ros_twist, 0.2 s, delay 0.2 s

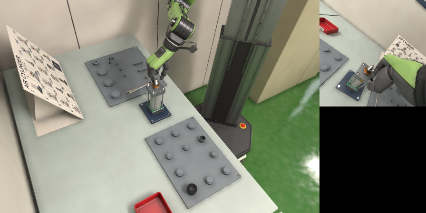R 399 -345 161, -2 -1 -100, 70 -71 -1, 8, tips 15 30 125, 16 63 125, 7 43 74, -10 40 66. Base. Camera 1123 -170 881, -62 -14 -77, -26 97 3

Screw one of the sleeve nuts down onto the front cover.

twist: {linear: {x: -0.001, y: -0.002, z: 0.000}, angular: {x: 0.00, y: 0.00, z: 0.00}}
gripper: {position: 0.000}
thumb: {thumb_x: -0.001, thumb_y: 0.030, thumb_z: 0.000}
index: {index_x: 0.000, index_y: -0.025, index_z: 0.000}
middle: {middle_x: 0.000, middle_y: 0.000, middle_z: 0.000}
ring: {ring_x: 0.000, ring_y: 0.000, ring_z: 0.000}
cmd_vel: {linear: {x: 0.000, y: 0.000}, angular: {z: 0.00}}
